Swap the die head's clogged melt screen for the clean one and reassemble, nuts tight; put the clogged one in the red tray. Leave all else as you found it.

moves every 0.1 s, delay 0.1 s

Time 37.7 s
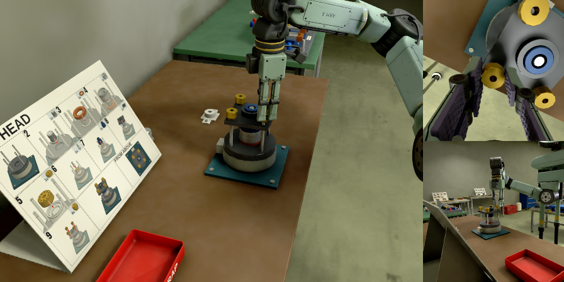C534 R531615454500600500483500599026e612581483

R495485492500510500500
R489492484500515499500
R481503475500517499500
R475513468500518500500e474485492
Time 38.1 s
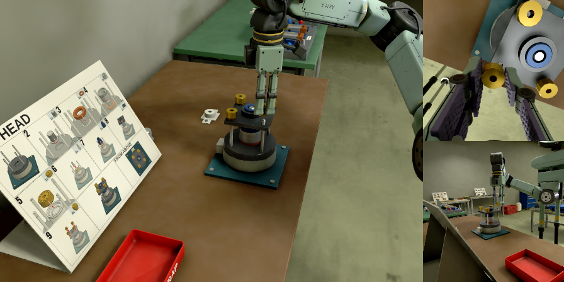C534 R528609451500600500497500600026e609576481

R473520465500518501500e471488491
R474523466500518501490e469495492
R474526467499518501500e463510496
R474528467499518501500e462513496
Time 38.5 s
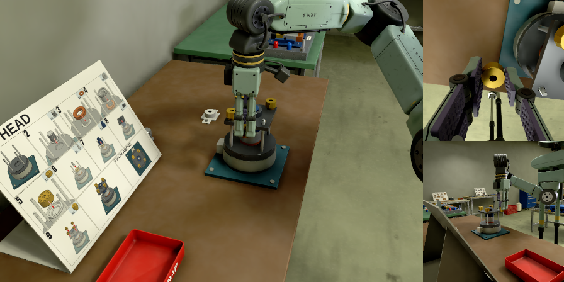C534 R517617437501600501524499597026e595571478

R475531468500518501500e464510493
R477530470500517501500e463518493
R478531470499517501500e464520492
R478533471500518500500e467513489
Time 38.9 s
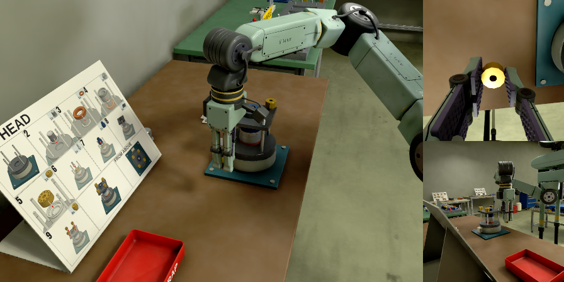C534 R505630423500600500549499587026e579577476

R480535473500518501500
R482536476500518501500
R487535483499516501500
R492530490500514501500
